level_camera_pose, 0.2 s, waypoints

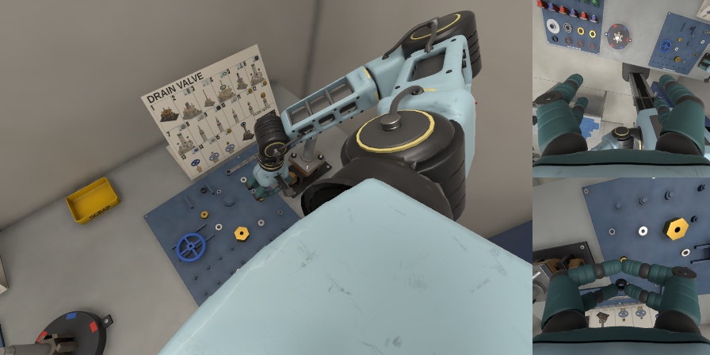R 11 604 338, 0 100 0, -86 0 -50, 0, tips 19 -6 109, 19 7 109, -19 11 110, -19 -12 109. L -417 86 -50, 0 100 0, 61 0 79, 100, tips 19 58 131, 19 -58 131, -19 -58 131, -19 58 131. Base. Head -52 58. Camera 727, 0 85 53, 100 0 0
R503651334500600500414500450000t500500500i500500500m500500500r500500500 L396522237500600500561500579100t500500500i500500500m500500500r500500500 B500500500 E500500

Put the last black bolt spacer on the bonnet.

R526641347501600500412501452000t500501501i500498499m500496498r500504498 L395522237500600500561500579100 E503499
